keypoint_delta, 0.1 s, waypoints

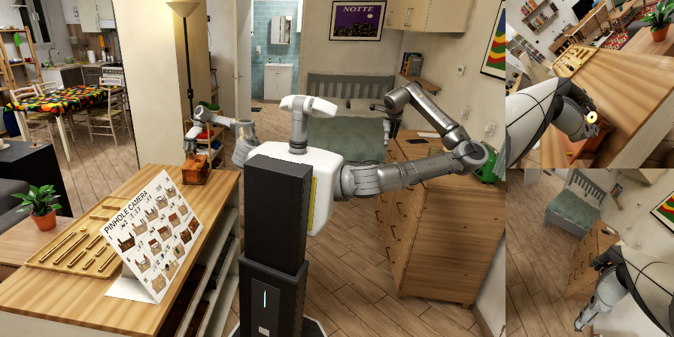R 609 481 1351, 0 100 0, 49 0 87, 104, tips 9 -10 133, 25 112 135, 7 113 135, -11 113 131. L -357 688 1700, 0 100 1, 45 -1 89, 28, tips 15 -29 134, 26 -72 136, 7 -73 136, -11 -44 71. Base. Camera 808, 0 42 91, 100 0 0

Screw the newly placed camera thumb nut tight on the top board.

R500499500501501500501501500 L501500499498501497501501505t500500500i500501500m500500500r500500500 B500500500
